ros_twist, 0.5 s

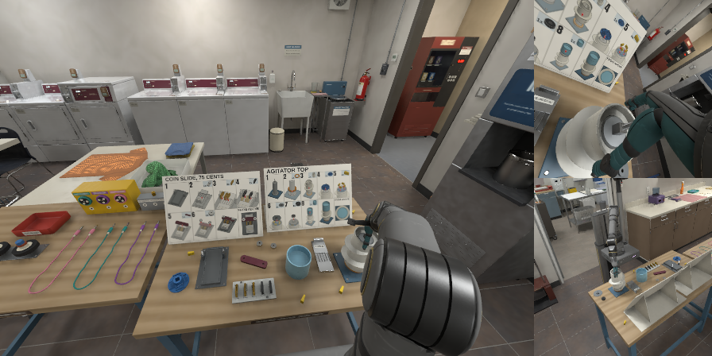R 429 -241 183, -1 -1 -100, 84 -55 -1, 81, tips 14 -18 99, 18 94 102, 4 96 102. Base. Camera 28 149 718, 82 -9 -56, -11 -99 0

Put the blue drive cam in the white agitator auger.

twist: {linear: {x: -0.001, y: 0.009, z: 0.119}, angular: {x: 0.00, y: 0.00, z: 0.03}}
gripper: {position: 0.081}
thumb: {thumb_x: -0.002, thumb_y: 0.000, thumb_z: 0.000}
index: {index_x: 0.000, index_y: 0.000, index_z: 0.000}
middle: {middle_x: 0.000, middle_y: 0.000, middle_z: 0.000}
cmd_vel: {linear: {x: 0.000, y: 0.000}, angular: {z: 0.000}}
